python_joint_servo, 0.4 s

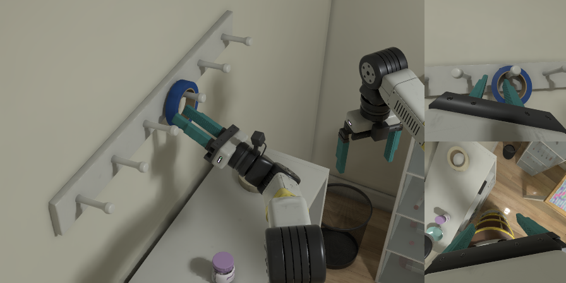R joints -10 6 0 74 -9 102 9, 494 -155 302, 0 0 -100, 0 -100 0, 110. L joints -37 11 -22 114 -129 76 115, 669 221 392, 72 61 33, 69 -67 -26, 42. Camera -504 525 1427, 70 -22 -68, -30 -95 0
right.servo_j([-0.181, 0.112, 0.007, 1.285, -0.161, 1.772, 0.158])
right.gripper.move(0.110)
left.servo_j([-0.649, 0.196, -0.376, 1.985, -2.248, 1.334, 2.005])
left.gripper.move(0.042)

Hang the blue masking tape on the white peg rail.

left.servo_j([-0.725, 0.150, -0.319, 2.086, -2.187, 1.462, 1.976])
